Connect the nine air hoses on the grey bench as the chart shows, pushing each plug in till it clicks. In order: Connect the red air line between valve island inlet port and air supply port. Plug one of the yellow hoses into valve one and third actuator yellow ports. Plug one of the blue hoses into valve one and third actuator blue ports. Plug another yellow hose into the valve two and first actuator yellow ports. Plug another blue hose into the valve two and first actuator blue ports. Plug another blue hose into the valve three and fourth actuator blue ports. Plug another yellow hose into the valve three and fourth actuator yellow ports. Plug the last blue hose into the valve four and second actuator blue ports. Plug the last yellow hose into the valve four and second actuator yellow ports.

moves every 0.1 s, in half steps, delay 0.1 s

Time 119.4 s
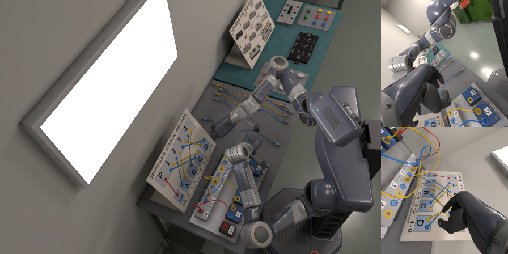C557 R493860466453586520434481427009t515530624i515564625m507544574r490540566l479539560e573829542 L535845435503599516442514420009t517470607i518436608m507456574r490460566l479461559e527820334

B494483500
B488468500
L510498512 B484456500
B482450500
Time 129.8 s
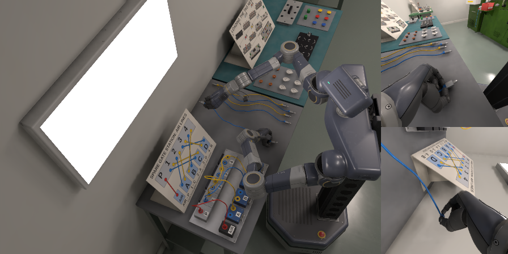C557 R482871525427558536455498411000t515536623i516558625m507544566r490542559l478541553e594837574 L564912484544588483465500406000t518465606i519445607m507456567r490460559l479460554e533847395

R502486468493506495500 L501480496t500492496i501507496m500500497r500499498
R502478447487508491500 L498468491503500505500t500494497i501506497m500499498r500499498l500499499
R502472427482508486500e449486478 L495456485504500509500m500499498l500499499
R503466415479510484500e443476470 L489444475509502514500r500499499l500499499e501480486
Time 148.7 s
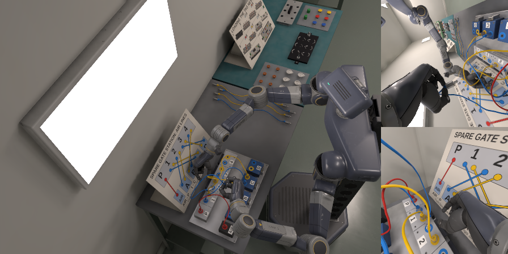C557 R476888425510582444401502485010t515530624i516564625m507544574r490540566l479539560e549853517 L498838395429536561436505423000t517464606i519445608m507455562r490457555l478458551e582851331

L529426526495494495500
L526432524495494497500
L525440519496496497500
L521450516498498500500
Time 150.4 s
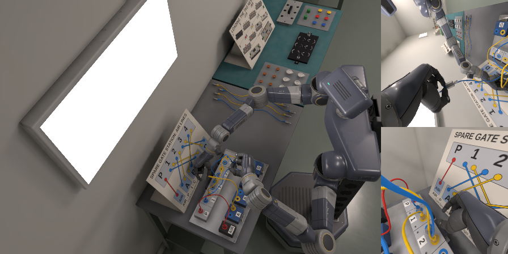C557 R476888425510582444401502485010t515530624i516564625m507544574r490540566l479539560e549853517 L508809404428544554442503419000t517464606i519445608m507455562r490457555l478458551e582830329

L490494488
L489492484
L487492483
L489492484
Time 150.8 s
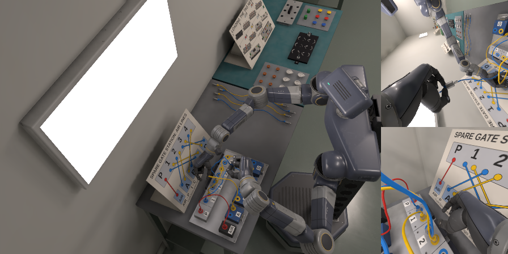C557 R476888425510582444401502485010t515530624i516564625m507544574r490540566l479539560e549853517 L506808401428544554442503419000t517464606i519445608m507455562r490457555l478458551e581830330

L491492486
L494492491
L497496495
hold
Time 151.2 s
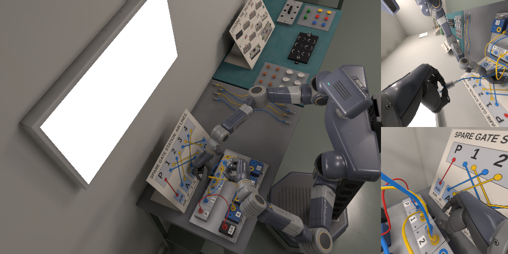C557 R476888425510582444401502485010t515530624i516564625m507544574r490540566l479539560e549853517 L503806397428543554442503419000t517464606i519445608m507455562r490457555l478458551e579829331

L502498500
hold
hold
L497496504
L491496506
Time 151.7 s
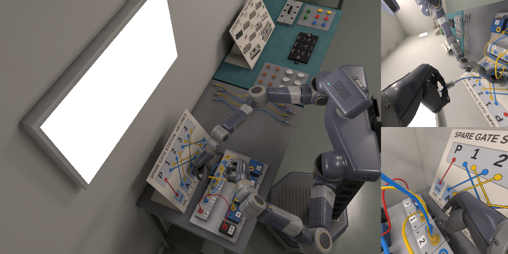C557 R476888425510582444401502485010t515530624i516564625m507544574r490540566l479539560e549853517 L503806397428543554442503419000t517464606i519445608m507455562r490457555l478458551e579829331

L480494510
L471490513
L467488514
L462488515
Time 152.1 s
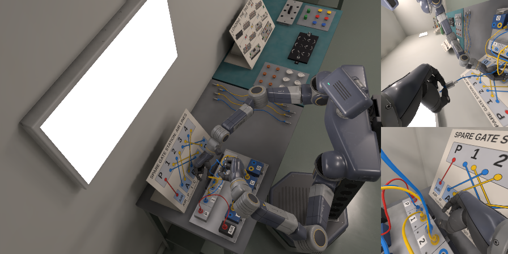C557 R476888425510582444401502485010t515530624i516564625m507544574r490540566l479539560e549853517 L497805399428544554442503419000t517464606i519445608m507455562r490457555l478458551e575827333

L462488517e458492524
L462488515e451500529
L465490513e451506531
L469492512e460508529
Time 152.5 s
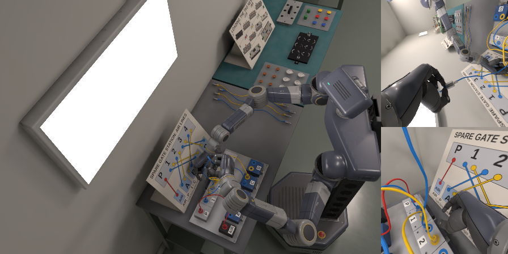C557 R476888425510582444401502485010t515530624i516564625m507544574r490540566l479539560e549852517 L488803401428544554441503419000t517464606i519445608m507455562r490457555l478458551e566825338

L480492510e469500522
L491494506
L499496504
hold
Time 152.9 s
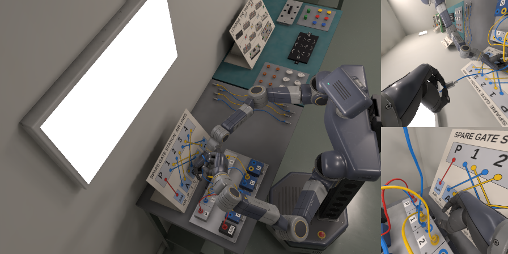C557 R476888425510582444401502485010t515530624i516564625m507544574r490540566l479539560e549852517 L483802403428544554442503419000t517464606i519445608m507455562r490457555l478458551e560825342

hold
L502498502
hold
hold
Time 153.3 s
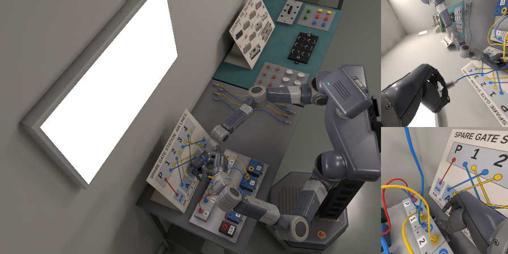C557 R476888425510582444401502485010t515530624i516564625m507544574r490540566l479539560e549852517 L483802403428543554442503419000t517464606i519445608m507455562r490457555l478458551e560825342

hold
hold
hold
L504498503
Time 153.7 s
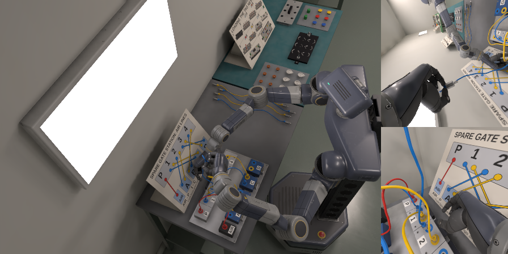C557 R476888425510582444401502485010t515530624i516564625m507544574r490540566l479539560e549852517 L483802403428543554442503419000t517464606i519445608m507455562r490457555l478458551e560825342

hold
hold
hold
hold
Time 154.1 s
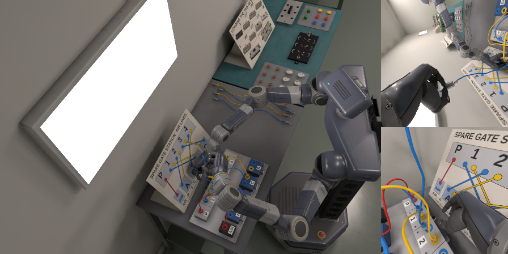C557 R476888425510582444401502485010t515530624i516564625m507544574r490540566l479539560e549852517 L483802403428543554442503419000t517464606i519445608m507455562r490457555l478458551e560825342

hold
hold
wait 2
R511500496498500502500
R518502491494500501500e503504507
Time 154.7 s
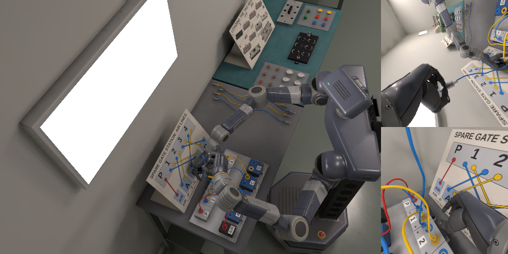C557 R476888424509582444401501485010t515530624i516564625m507544574r490540566l479539560e549852517 L483802403428543554442503419000t517464606i519445608m507455562r490457555l478458551e560825342

R527502487494500501500
R531500486494500501500
R531502486
R529500487
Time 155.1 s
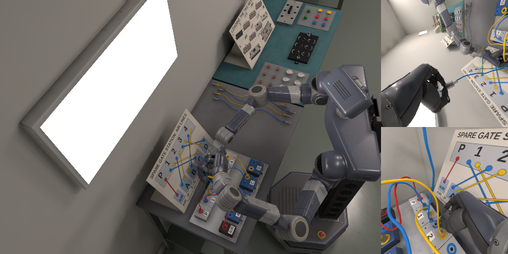C557 R481889421509580441401500485010t515530624i516564625m507544574r490540566l479539560e550854519 L483802403428543554442503419000t517464606i519445608m507455562r490457555l478458551e560825342

R523500486
R519500486
R515500485
R511500486
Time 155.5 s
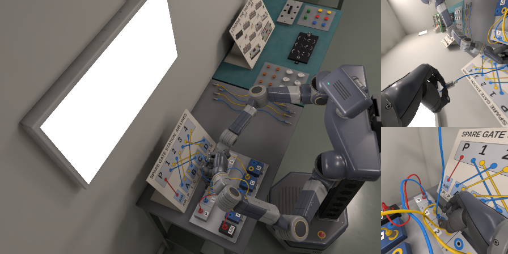C557 R485889418509580440401500485009t514530624i516564625m507544574r490540566l479539560e550855519 L483802403428543554442503419000t517464606i519445608m507455562r490457555l478458551e560825342

R508498489
R507498495
R504498499
Rt501499500
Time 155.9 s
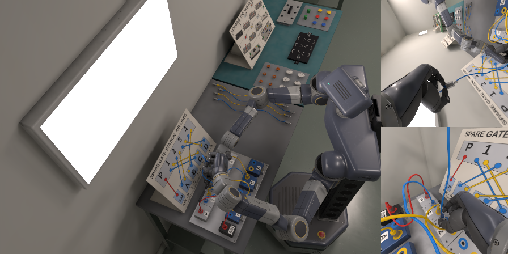C557 R486889416509580440401500485009t514530624i516564625m507544574r490540566l479539560e550855518 L483802403428543554442503419000t517464606i519445608m507455562r490457555l478458551e560825342

hold
Rt501499500
Rt501504500i500497500
Rt500504500
Rt500504500i500496500
Rt500504500i500496500
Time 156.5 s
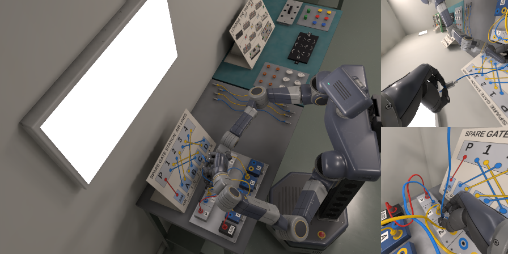C557 R486889416509580440401500485005t515533624i516562625m507544574r490540566l479539560e550855518 L483802403428543554442503419000t517464606i519445608m507455562r490457555l478458551e560825342

Rt500504500i500496500
Rt499504500i500496500
Rt499504500i500496500
Rt500504500i501496500
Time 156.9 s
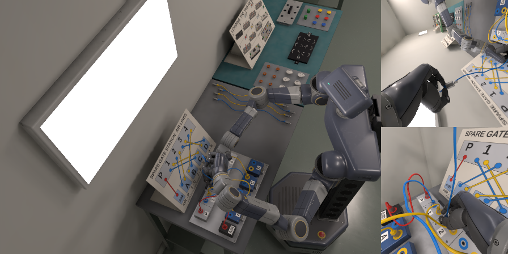C557 R486889416509580440401500485000t515538624i516557625m506544574r490540566l479539560e550855518 L483802403428543554442503419000t517464606i519445608m507455562r490457555l478458551e560825342

Rt500504500i500495500
Rt500504500i500495500
Rt500505500i501495499
Rt500505500i501493498
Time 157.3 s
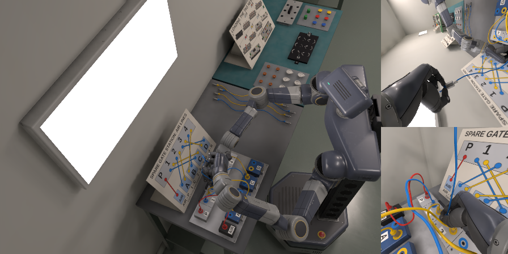C557 R486889416509580440401500485000t515541625i516554626m506544574r490540566l479539560e550855518 L483802403428543554442503419000t517464606i519445608m507455562r490457555l478458551e560825342

Rt500506499i500497499
Rt501508497i501493498l500500499
Rt501515495i502487495m500500497r500500497l500500497
Rt502518494i503483493l501500497
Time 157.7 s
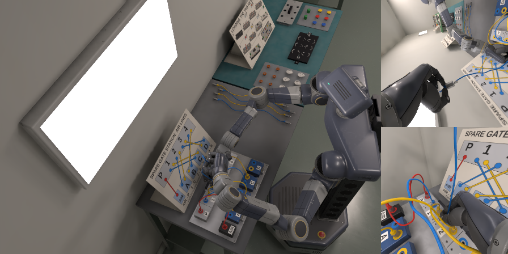C557 R486889416509580440401500485000t514541626i517551626m506544574r490540566l478539559e550855518 L483802403428543554442503419000t517464606i519445608m507455562r490457555l478458551e560825342

Rm500500497r500500497l501501497
Rm500500497r500500497l501501498
Rm500500497r500500497l500500498
Rm500500497r500500497l500500498
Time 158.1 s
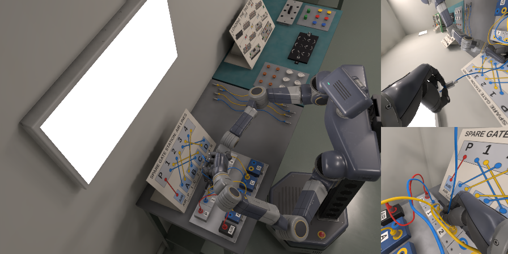C557 R486889416509580440401500485000t514542625i518551626m507544569r490540561l479540555e550855518 L483802403428543554442503419000t517464606i519445608m507455562r490457555l478458551e560825342

Rm500500497r500500497l500500498
Rm500500497l500501498
Rm500500497r500501498l500501498
Rm500500497l500501498
Rm500501498r499501498
Rr499501499l500501499
Rm500501499
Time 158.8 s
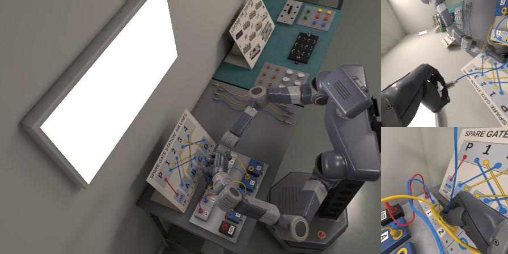C557 R486889416509580440401500485000t514542625i518551626m507544563r490541557l478541551e550855518 L483802403428543554442503419000t517464606i519445608m507455562r490457555l478458551e560825342

Rr500502499
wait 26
L504500503
L506506499
L511516494
R502496500 L518536491500498502500
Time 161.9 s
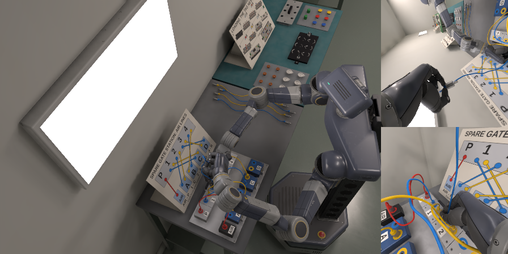C557 R486889416509580440401500485000t514542625i518551626m507545562r490543556l478542551e550855518 L484803403428543554442503419000t517464606i519445608m507455562r490457555l478458551e560826342

R502494502 L527556489497494504500
R501492504 L535574487495490507500
R501490506 L540588486493488507500
R498492508 L544596484493488507500
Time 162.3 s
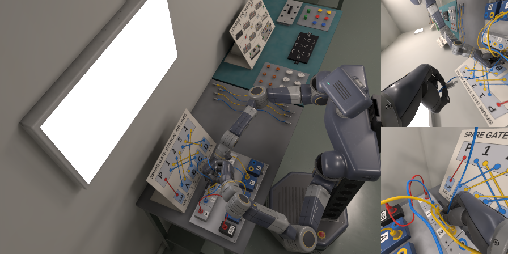C557 R486888416509580441401501485000t514542625i518551626m507545562r490543556l478542551e549854518 L489817399423542548446499416000t517464606i519445608m507455562r490457555l478458551e568835336

R498494510 L545596480493492507500i502508496
R498494508 L544594476497498505500
R499496506e498492502 L540592471503506505500t502490495i502509495
L533592468510516502500t502491496i501508495
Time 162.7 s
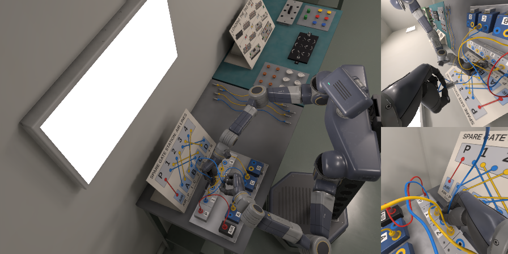C557 R485887417509580440401500485000t514542625i518551626m507545562r490543556l478542551e550854518 L497835395419540543451493413000t517464606i520445608m507455562r490457555l478458551e583852331

L523588466516522501500t502490495i501509495
L513584466518526500500t502489494i501510494
L506582471520528500500t502487493i500512493
L504582478518524502500t502486492
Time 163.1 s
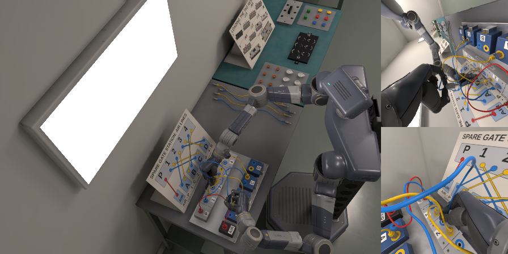C557 R485887417509580440401500485000t514542625i518551626m507545562r490543556l478542551e549853519 L502854388426533558439502421000t517464607i524446608m507455562r490457555l478458551e590869335

L503578484516518501500t503485491i497512492
L504566491510512500500t504485492
L505552497
L504534499500502500500t504487493i502512493
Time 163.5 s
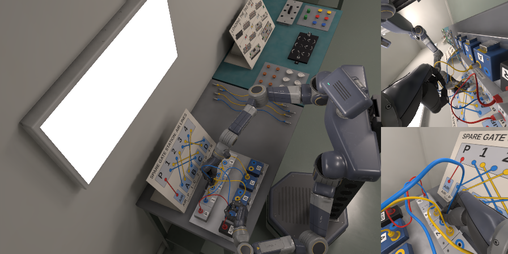C557 R485888417509580440401500485000t514542625i518551626m507545562r490543556l478542551e549853519 L503871384435524572428510431000t515464606i519446608m507455562r490457555l478458551e588877341

L502520500t503491496i501508496
Lt503493497i501506497
Li501507496
Lt502492496
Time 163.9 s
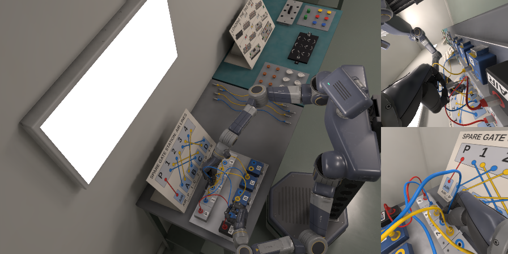C557 R485887418509580440401500485000t514542625i518551626m507545562r490543556l478542551e549853519 L503877384435523573427511432000t516465607i519446608m507455562r490457555l478458551e588879342

hold
hold
L504490501
L502478502
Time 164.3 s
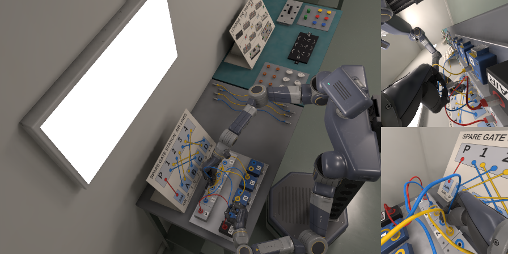C557 R485887417509580440401500485000t514542625i518551626m507545562r490543556l478542551e549853519 L503876384435524573427511432000t516465607i519446608m507455562r490457555l478458551e588879342

L502462502498498500500
L499446506
L496430509498498500500
L491420513496496499500
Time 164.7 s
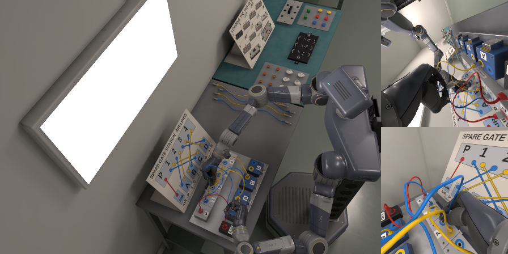C557 R485887417509580440401500485000t514542625i518551626m507545562r490543556l478542551e549853519 L503867384435525572428510431000t516465607i519446608m507455562r490457555l478458551e587876340

L486414518495494497500
L484410521493494496500
L481410525493492496500
L478412528493492496500
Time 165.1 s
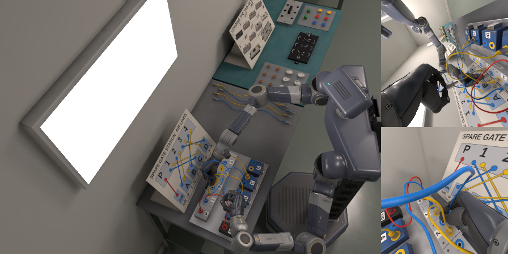C557 R485887417509580440401500485000t514542625i518551626m507545562r490543556l478542551e549853519 L499851387433529568431509428000t516465607i519446608m507455562r490457555l478458551e582866336

L476414530493492496500t502491496
L473416533493492496500t502492496
L473420535493492496500
L472422537493492496500t502491496
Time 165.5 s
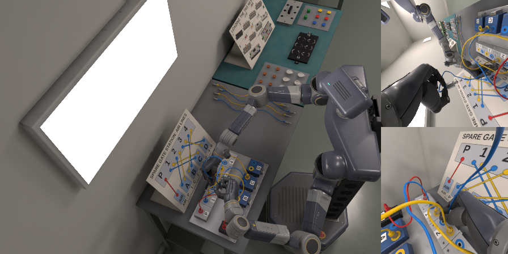C557 R485888417509580440401500485000t514542625i518551626m507545562r490543556l478542551e549853519 L493831394430537562436506424000t517465607i519446608m507455562r490457555l478458551e574852334

L470422537493492496500t502492496
L472424537495492497500
L475432532495494497500
L481440525494496499500
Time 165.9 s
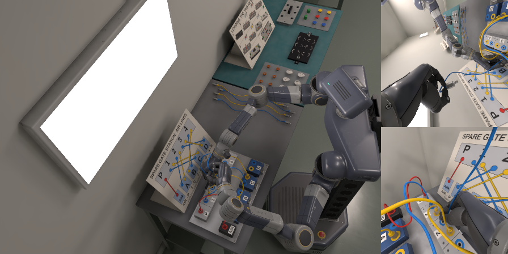C557 R485888418509580440401500485000t514542625i518551626m507545562r490543556l478542551e549853519 L486817401428541556440504420000t517465607i519446608m507455562r490457555l478458551e566836337

L486450518
L489458512500498500500
L492466509500498500500
L497474505e480490516
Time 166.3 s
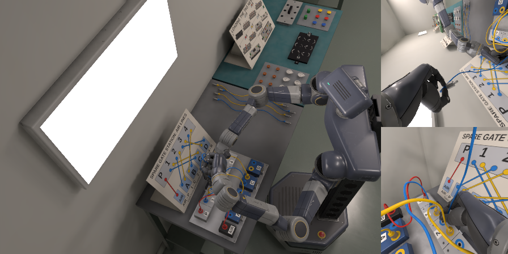C557 R485887418509580440401500485000t514542625i518551626m507545562r490543556l478542551e549853519 L482805404428544554442503419000t517465607i519446608m507455562r490457555l478458551e560826342

L499484504e481502514
L502492502e490506508
L502496502e495504505
hold
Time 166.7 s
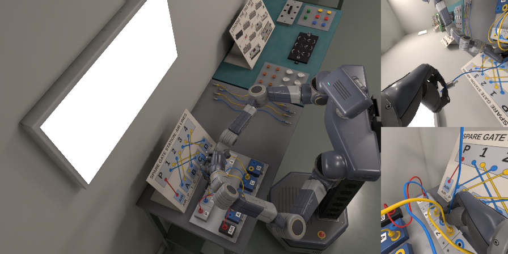C557 R485888418509580440401500485000t514542625i518551626m507545562r490543556l478542551e549853519 L481802405427544553442503419000t517465607i519446608m507455562r490457555l478458551e558825344

hold
hold
Rt502514495i501486494m500500501r500500501l500500501 L504498503
Rt501504498i500496498m500499505r500499502l501498502
Rt501492499i499508500m500498510r500499505l501499504
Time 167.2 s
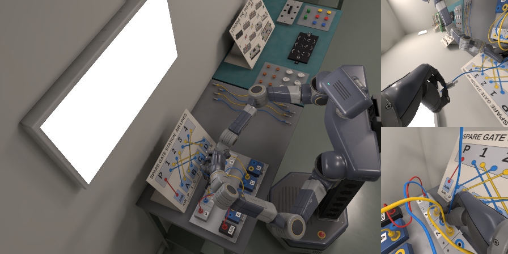C557 R485887418509580440401500485000t514542625i518551626m507545562r490543556l478542551e549853519 L481802405427544553442503419000t517465607i519446608m507455562r490457555l478458551e558825344

Rt501488499i498512500m500500508r500498505l500498504
Rm500500506l500499503
Rm500500503r500500502
Rr500500502l500500502
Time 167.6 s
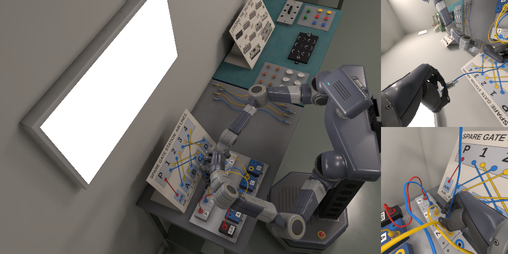C557 R485887418509580440401500485006t515533624i516562626m507544572r490541562l478540556e549853519 L481802405427544553442503419000t517465607i519446608m507455562r490457555l478458551e558825344

Rr500500502
Rr500500502
Rr500500502l501500502
hold
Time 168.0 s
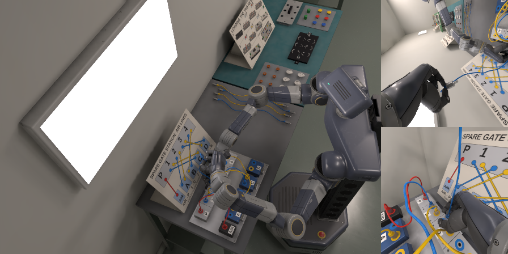C557 R485887418509580440401500485008t515530624i515563626m507544574r490541564l478540557e549853519 L481802405427544553442503419000t517465607i519446608m507455562r490457555l478458551e558825344

Rr500499501
Rr500499501
R502498502
R499498506
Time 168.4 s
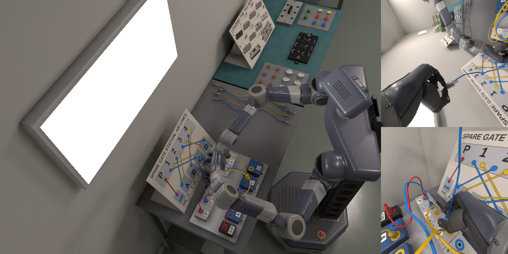C557 R485887418509580440401500485009t515530624i515563626m507544574r490540566l479540559e549853519 L481802405427544553442503419000t517465607i519446608m507455562r490457555l478458551e558825344

R494500509502500500500
R492502511
R495506507502500502500
R499508506
